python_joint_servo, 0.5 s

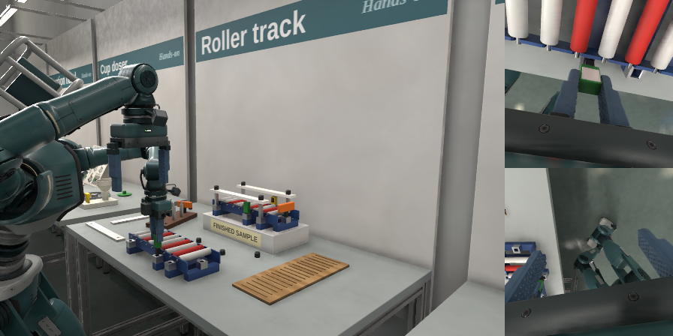R joints 141 69 -107 104 -64 115 -95, 359 -360 340, 0 0 -100, -73 -68 0, 110. L joints 100 15 -101 106 -83 79 -61, 373 -4 105, 0 -1 -100, 50 -87 0, 23. Torso joints 401. Base. Camera 415 -1147 468, 22 97 -13, 97 -22 1
right.servo_j([2.457, 1.202, -1.866, 1.813, -1.123, 2.010, -1.657])
right.gripper.move(0.110)
left.servo_j([1.745, 0.268, -1.761, 1.852, -1.442, 1.381, -1.061])
left.gripper.move(0.023)
torso.move(0.401)
base.move(0.000, 0.000, 0.000)

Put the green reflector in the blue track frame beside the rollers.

left.servo_j([1.725, 0.264, -1.779, 1.851, -1.467, 1.364, -1.056])
left.gripper.move(0.000)
